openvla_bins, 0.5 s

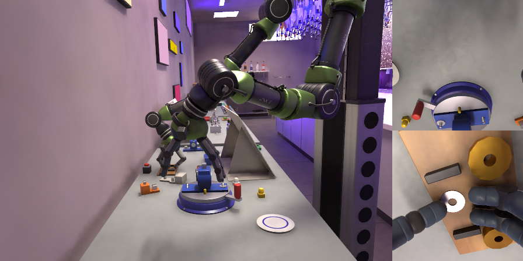R -111 173 1327, 4 98 18, -96 -1 29, 19, tips 0 -18 129, 12 18 130, -12 18 131. L -11 104 714, 4 98 18, -96 -1 29, 126, tips 0 75 145, 12 -74 147, -12 -74 147. Base. Camera 415, -4 -98 -18

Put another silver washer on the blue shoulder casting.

129 128 128 128 128 128 39 128 128 128 128 128 128 128 128 128 128 128 128 128 128 128 255 128 128 128 128 128 128 128 128 128 128 128 128
